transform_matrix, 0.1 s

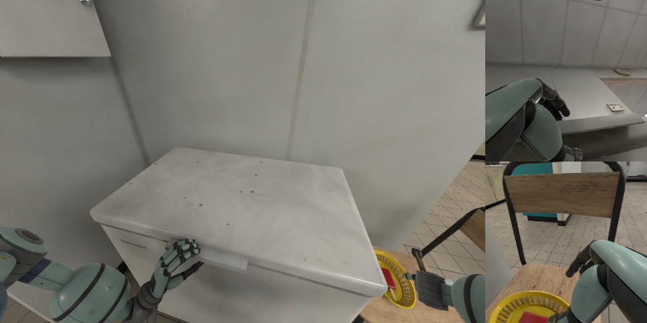R 574 -477 655, 58 -1 -82, -2 -100 0, 42, tips 15 7 124, 15 86 125, 6 43 74, -10 40 66. L 369 222 815, 74 -67 5, 4 -4 -100, 52, tips 15 -14 124, 21 -80 125, 4 -80 125, -12 -81 122. Camera 135 24 1298, 83 23 -52, 26 -97 0
right matrix: 0.817 -0.019 0.577 0.574 -0.017 -1.000 -0.009 -0.477 0.577 -0.003 -0.817 0.655; gripper: 0.042; thumb: 0.015 0.007 0.124; index: 0.015 0.086 0.125; middle: 0.006 0.043 0.074; ring: -0.010 0.040 0.066
left matrix: -0.667 0.039 0.744 0.369 -0.745 -0.036 -0.666 0.222 0.001 -0.999 0.053 0.815; gripper: 0.052; thumb: 0.015 -0.014 0.124; index: 0.021 -0.080 0.125; middle: 0.004 -0.080 0.125; ring: -0.012 -0.081 0.122

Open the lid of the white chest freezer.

right matrix: 0.817 -0.019 0.577 0.574 -0.017 -1.000 -0.008 -0.477 0.577 -0.003 -0.817 0.655; thumb: 0.015 0.008 0.124; index: 0.015 0.085 0.125; middle: 0.006 0.043 0.075
left matrix: -0.667 0.039 0.744 0.369 -0.745 -0.036 -0.666 0.222 0.001 -0.999 0.053 0.816; gripper: 0.044; thumb: 0.015 -0.019 0.124; index: 0.021 -0.075 0.125; middle: 0.004 -0.075 0.125; ring: -0.012 -0.076 0.122
